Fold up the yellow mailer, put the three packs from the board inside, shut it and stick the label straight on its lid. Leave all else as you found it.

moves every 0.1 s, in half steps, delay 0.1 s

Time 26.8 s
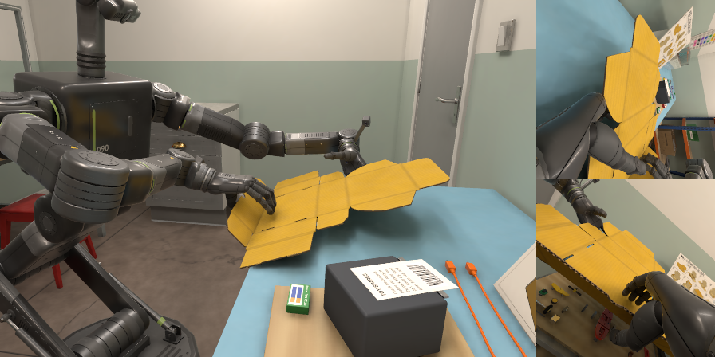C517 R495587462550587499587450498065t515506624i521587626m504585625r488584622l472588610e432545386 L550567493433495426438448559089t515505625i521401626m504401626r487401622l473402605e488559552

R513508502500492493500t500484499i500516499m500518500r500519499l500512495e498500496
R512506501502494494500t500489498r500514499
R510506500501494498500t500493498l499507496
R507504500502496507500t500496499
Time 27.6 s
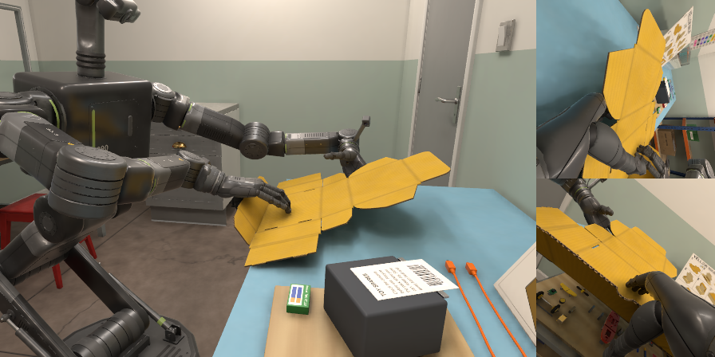C517 R499589463545589504589455503096t515485622i521605624m504607625r488607622l472605602e432543385 L550567493433495426438448559089t515505625i520400625m504401626r487401622l473402605e488559552

R504508498503500530500t501502501 Li501503501
R502510497503500532500t500502501m500498501 Li502505501
R501514498503500532500t500502501m500498502
R501520498503500530500 Li502507502
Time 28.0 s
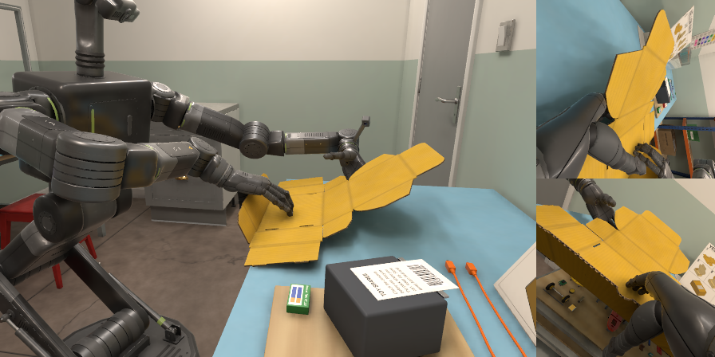C517 R499589463528596506596472502096t516487623i521605624m504608623r488607622l472604602e433537386 L550568493433495426439447559091t515505625i520398624m504401626r487401622l473402605e488559552

R500526497502500524500t499501500m500496503 Li502507502
R497524498 Li502508502
R496522499500500513500 Li502507501
Rt500499500m501495503 Li502507501
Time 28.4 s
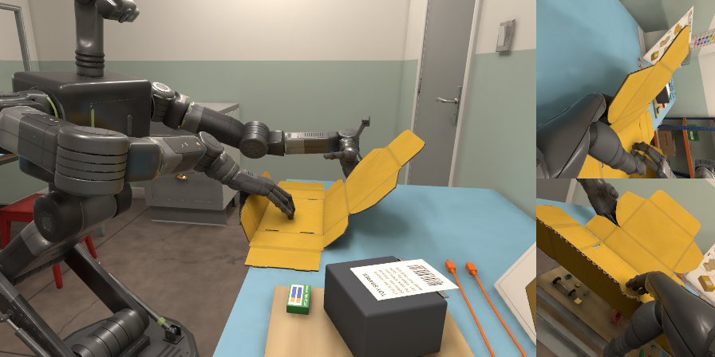C517 R499589463520598507598479502096t515488623i521605624m504609624r488607622l472604602e434535386 L550567493433495426438448559089t515505625i521400625m504401626r487401622l473402605e489559552

R497522498
Rm501494504
hold
R493524500 L487488500498502493500t500504499i500504502m500496500r500496500l499496498
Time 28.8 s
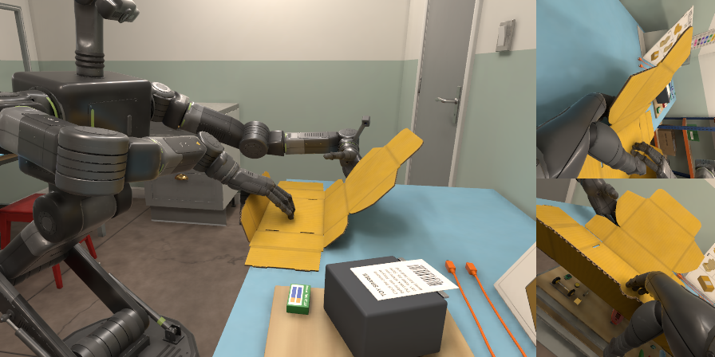C517 R499589463521598506598479502096t515487623i521605624m504608624r488607622l472604602e434535387 L550567493433495426438448559089t515505625i522402625m504401626r487401622l473402605e489559552

R488526499m501494503 L470474500496502482500i500503502
R483526500 L452466501496504472500t500505499i500501501m500495500r500495500l499496498
R480524500m501492503 L442466501495504466500i501498500l500498499
R482522501m501490503 L436472502495504464500i501498500
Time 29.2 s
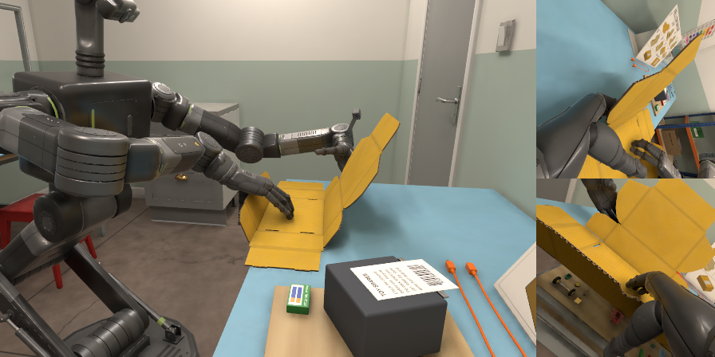C517 R498589463521598506598479501096t515487623i521605624m504611625r488607622l472604602e434535386 L545564494432501426434455560096t515509624i521400626m504397626r487396622l472398603e485564558

R484522501m501486503 L435478504494502461500i501499500
Rm501484503e503498502 L434486508494502461500
Rm501482503 L432494511494502461500m500501500
Ri499499500m501480503 L433500510500502463500m500502500
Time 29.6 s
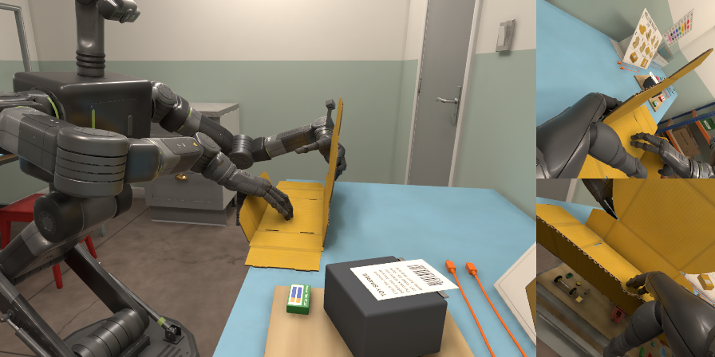C517 R497590463520598506598479501096t515488623i522607624m504615624r488607622l472604602e434535386 L531561495434518427425478562096t515511623i522396625m504394625r487395622l472397603e476573568

Rm501478503 L434504508507500463500i500501500
Rm501477503 L435510504513500465500m500503500r500501500
Rm501476503 L438518503516498465500m500503500r500502500
Rm500476503r499500500 L440526500518498466500i499499500m500503500
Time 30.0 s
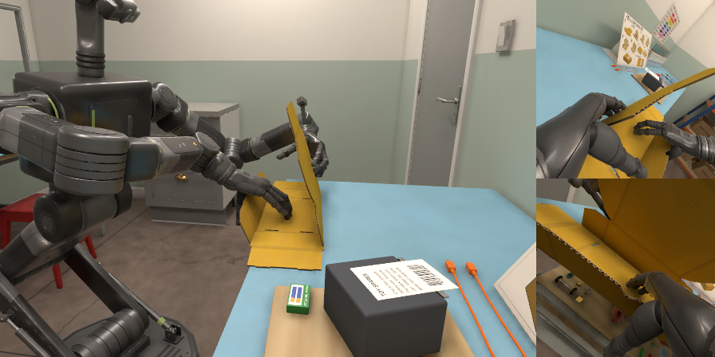C517 R497590463520598507598479502096t515488623i521606624m505613624r488607622l472604602e434535386 L519563497442538428421494561096t515511623i522397625m504394625r487393621l472397603e466577578

Rm500475503 L444532501517496468500m500503500r501503501
Ri500498500m500474502 L470520500r500504501
Ri500497501m500474502 L508494496497502508500
R493520500502500517500t500502501i500497502m500471502r501498500l500499501 L543474492489504529500t501502500i500498500m499500501r499502501l500499499
